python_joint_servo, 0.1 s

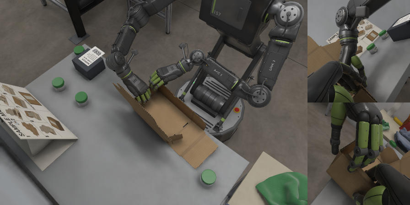R joints 56 30 -54 68 94 -78 -69, 523 -127 819, -3 6 -100, -7 100 6, 4, tips 17 48 122, 20 68 125, 5 66 124, -13 64 121, -28 64 109. L joints 46 17 -77 112 -3 -68 61, 448 -99 860, 37 -22 -90, -78 45 -43, 45, tips 15 -15 125, 21 -78 126, 2 -73 125, -12 -79 122, -28 -81 109. Torso joints 393. Base. Camera 959 356 1801, -38 -36 -85, -66 75 -2
right.servo_j([0.977, 0.520, -0.944, 1.189, 1.645, -1.369, -1.197])
right.gripper.move(0.004)
right.move_thumb(0.017, 0.048, 0.122)
right.move_index(0.020, 0.068, 0.125)
right.move_middle(0.005, 0.066, 0.124)
right.move_ring(-0.013, 0.064, 0.121)
right.move_little(-0.028, 0.064, 0.109)
left.servo_j([0.799, 0.290, -1.349, 1.963, -0.061, -1.178, 1.068])
left.gripper.move(0.045)
left.move_thumb(0.015, -0.015, 0.125)
left.move_index(0.021, -0.078, 0.126)
left.move_middle(0.002, -0.073, 0.125)
left.move_ring(-0.012, -0.079, 0.122)
left.move_little(-0.028, -0.081, 0.109)
torso.move(0.393)
base.move(0.000, 0.000, 0.000)

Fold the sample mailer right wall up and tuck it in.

right.servo_j([0.975, 0.515, -0.950, 1.178, 1.634, -1.362, -1.204])
right.gripper.move(0.000)
right.move_thumb(0.018, 0.079, 0.102)
right.move_index(0.020, 0.045, 0.117)
right.move_middle(0.004, 0.058, 0.122)
right.move_ring(-0.013, 0.062, 0.120)
right.move_little(-0.028, 0.063, 0.108)
left.servo_j([0.824, 0.268, -1.352, 1.972, -0.033, -1.200, 1.059])
left.gripper.move(0.043)
left.move_thumb(0.015, -0.016, 0.125)
left.move_index(0.018, -0.063, 0.122)
left.move_middle(0.006, -0.085, 0.126)
